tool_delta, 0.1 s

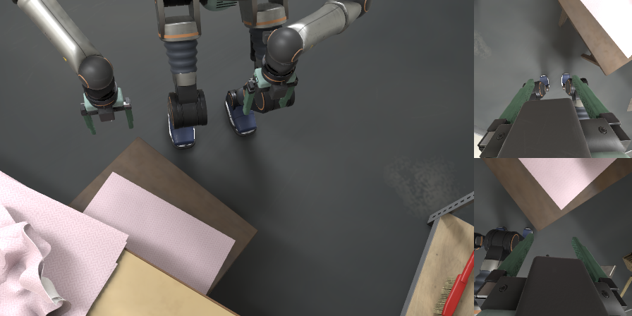R -196 1017 517, 0 100 -2, -97 0 -24, 80. L 171 911 539, 0 100 0, -96 0 -28, 80. Camera 1629, 10 91 40, 99 -11 0

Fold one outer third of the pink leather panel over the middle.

R548495485499503509500 L500466485500500500500
